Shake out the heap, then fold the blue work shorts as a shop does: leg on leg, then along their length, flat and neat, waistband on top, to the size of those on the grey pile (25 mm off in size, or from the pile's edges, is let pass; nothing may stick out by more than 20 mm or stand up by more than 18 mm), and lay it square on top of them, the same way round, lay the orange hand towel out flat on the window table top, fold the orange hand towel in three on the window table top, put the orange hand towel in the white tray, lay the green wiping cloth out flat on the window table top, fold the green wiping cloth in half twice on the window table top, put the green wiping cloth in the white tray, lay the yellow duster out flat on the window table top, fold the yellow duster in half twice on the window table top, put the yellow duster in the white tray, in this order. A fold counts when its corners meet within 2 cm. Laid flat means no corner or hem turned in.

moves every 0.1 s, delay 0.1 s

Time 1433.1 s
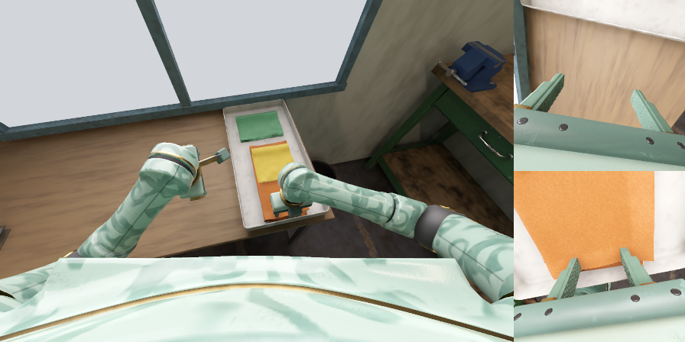C559 R527651299502600502598498522060e593594274 L462616317492587548519548415100e418605254 E500560

R499500497
hold
R499501498
R499500498
R500500498
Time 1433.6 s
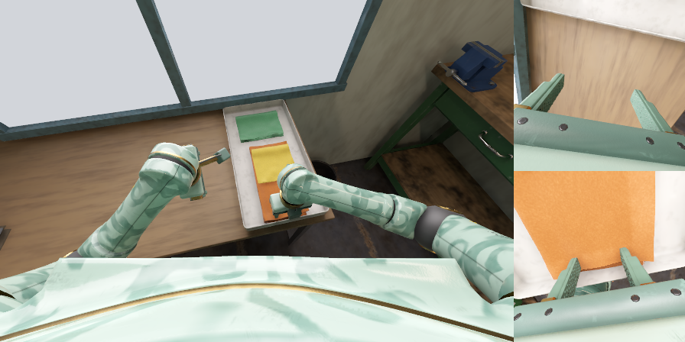C559 R527651299502600502598498522060e593595274 L462616317492587548519548415100e418605254 E500560

R500500498
R499500498
R499500498
R499500497
hold
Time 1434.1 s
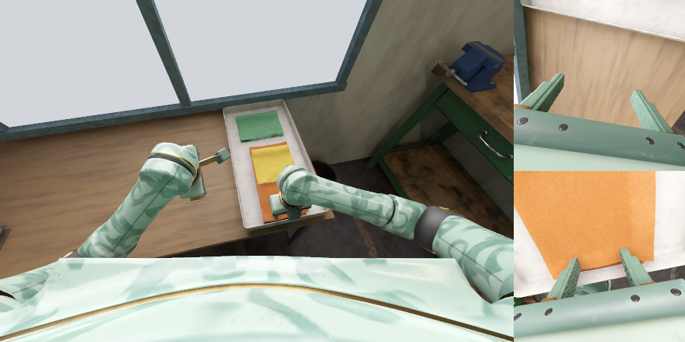C559 R526651298502600502598498522060e593595274 L462616317492587548519548415100e418605254 E500560

hold
R500500499
hold
hold
R500501499
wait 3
R500498499
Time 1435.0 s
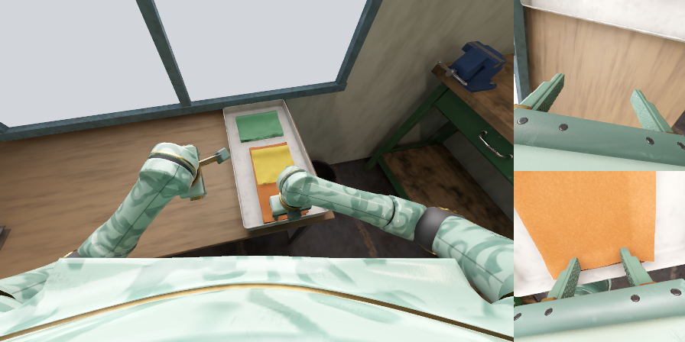C559 R526651297502600502598498522060e593595274 L462616317492588548519548415100e418605254 E500560

R500496499
R501494500500500501500
R501492501
R500491502500500501500
R499490504
